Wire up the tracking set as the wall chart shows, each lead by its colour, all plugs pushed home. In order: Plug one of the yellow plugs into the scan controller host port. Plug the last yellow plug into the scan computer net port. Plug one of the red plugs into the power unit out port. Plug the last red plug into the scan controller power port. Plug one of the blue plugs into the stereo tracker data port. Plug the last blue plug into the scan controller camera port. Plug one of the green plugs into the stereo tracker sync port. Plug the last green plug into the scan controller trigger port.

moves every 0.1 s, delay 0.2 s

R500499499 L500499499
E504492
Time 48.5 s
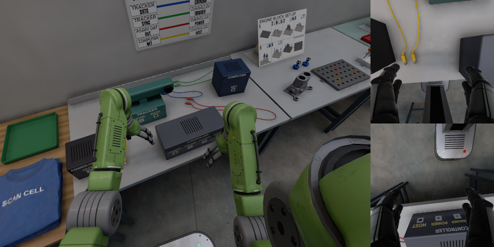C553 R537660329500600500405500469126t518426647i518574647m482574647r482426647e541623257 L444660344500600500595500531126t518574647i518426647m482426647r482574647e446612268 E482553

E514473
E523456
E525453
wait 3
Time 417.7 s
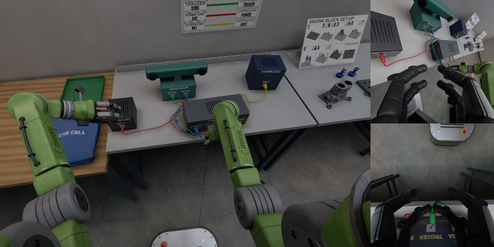C555 R533683350499600506401500485059t518462647i518538647m482509644r482491644e543618269 L432633353567563539572433484020t518518647i518482646m482482647r482518647e430603264 E494555

hold
hold
hold
hold
hold
hold
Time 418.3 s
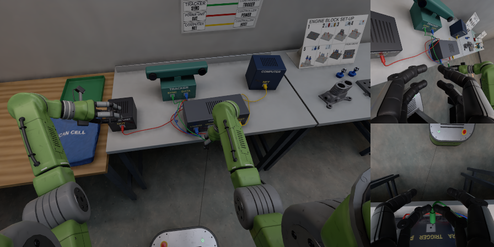C555 R533683350499600506401500485059t518462647i518538647m482509644r482491644e543618269 L432633353567563539572433484020t518518647i518482646m482482647r482518647e430603264 E494555

hold
hold
hold
hold
hold
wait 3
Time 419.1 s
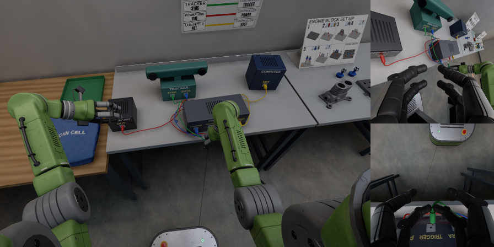C555 R533683350499600506401500485059t518462647i518538647m482509644r482491644e543618269 L432633353567563539572433484020t518518647i518482646m482482647r482518647e430603264 E494555

hold
hold
hold
hold
hold
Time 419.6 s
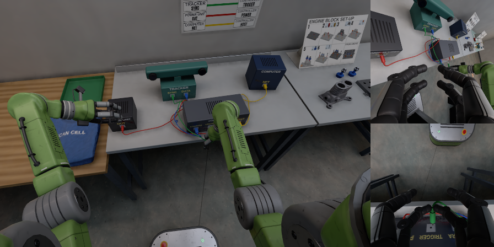C555 R533683350499600506401500485059t518462647i518538647m482509644r482491644e543618269 L432633353567563539572433484020t518518647i518482646m482482647r482518647e430603264 E494555

hold
hold
hold
hold
hold
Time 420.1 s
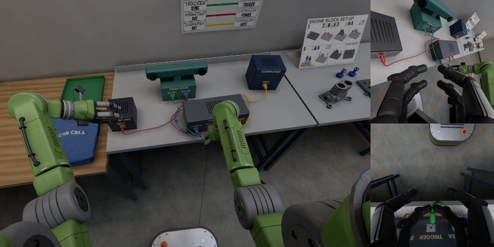C555 R533683350499600506401500485059t518462647i518538647m482509644r482491644e543618269 L432633353567563539572433484020t518518647i518482646m482482647r482518647e430603264 E494555

hold
hold
hold
hold
hold
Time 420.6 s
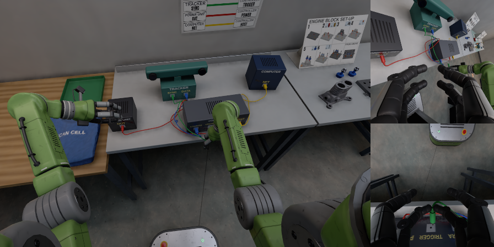C555 R533683350499600506401500485059t518462647i518538647m482509644r482491644e543618269 L432633353567563539572433484020t518518647i518482646m482482647r482518647e430603264 E494555

hold
hold
hold
hold
hold
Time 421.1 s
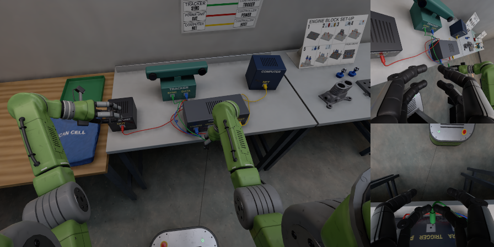C555 R533683350499600506401500485059t518462647i518538647m482509644r482491644e543618269 L432633353567563539572433484020t518518647i518482646m482482647r482518647e430603264 E494555

hold
hold
hold
hold
hold
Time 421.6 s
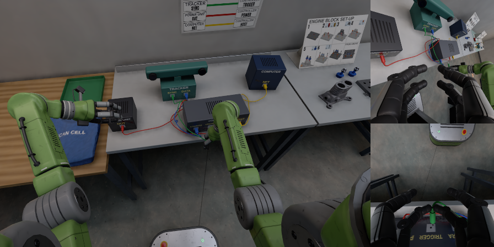C555 R533683350499600506401500485059t518462647i518538647m482509644r482491644e543618269 L432633353567563539572433484020t518518647i518482646m482482647r482518647e430603264 E494555

hold
hold
hold
hold
hold
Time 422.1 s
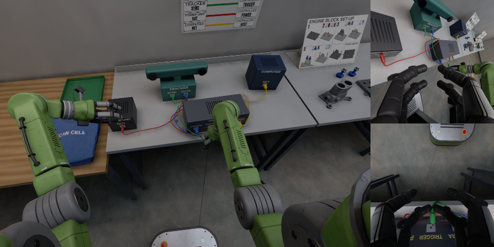C555 R533683350499600506401500485059t518462647i518538647m482509644r482491644e543618269 L432633353567563539572433484020t518518647i518482646m482482647r482518647e430603264 E494555

R502504507499499499500
R502508515497499499500
R502509517497499499500
R502508514497499499500
R502506510
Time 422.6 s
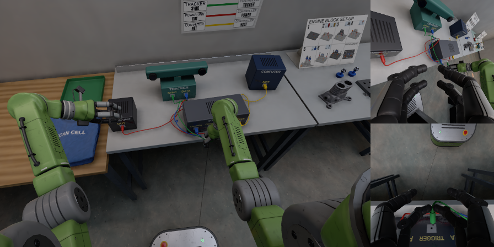C555 R533686355500600503401500484059t518462647i518538647m482509644r482491644e543618276 L432633354567563539573433484020t518518647i518482646m482482647r482518647e430603264 E494555

R501503508499499500500
R501501503
hold
hold
hold
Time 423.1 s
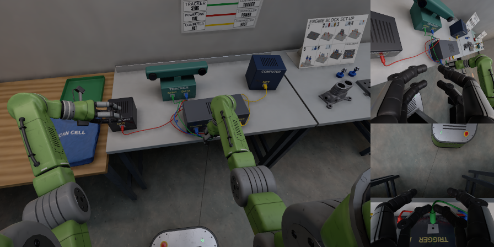C555 R534688358500600501402500482059t518462647i518538647m482509644r482491644e542617281 L432633353567563539572433484020t518518647i518482646m482482647r482518647e430603263 E494555

R500500500
hold
hold
hold
R500499501
R500500503500501500500
